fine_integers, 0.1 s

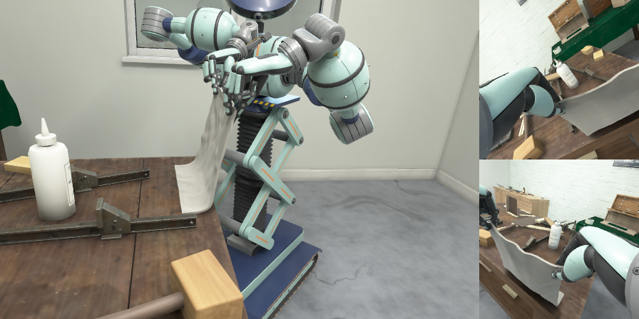R 475 166 1017, 40 29 -87, 88 -38 28, 0, tips 15 39 125, 16 52 126, 6 45 63, -10 43 56. L 623 341 1019, 21 -19 -96, -72 64 -28, 0, tips 16 -48 124, 15 -62 125, 6 -45 62, -10 -43 56. Camera 1168 732 1185, -76 -53 -37, -59 81 6
47459,16595,101687,-24817,-17474,-8013,0,1459,3916,12512,1645,5221,12581,619,4473,6288,-1043,4292,5568,62326,34076,101920,-12282,27419,-3928,0,1591,-4783,12386,1526,-6229,12533,649,-4489,6248,-1019,-4316,5559

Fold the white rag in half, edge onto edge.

46430,16567,105926,-24282,-16492,-7463,0,1954,7648,10530,2428,1711,10506,619,4474,6279,-1039,4209,5617,61409,34099,106195,-12533,27903,-2640,17,1964,-7967,10593,2223,-2873,10867,647,-4488,6234,-1016,-4277,5594
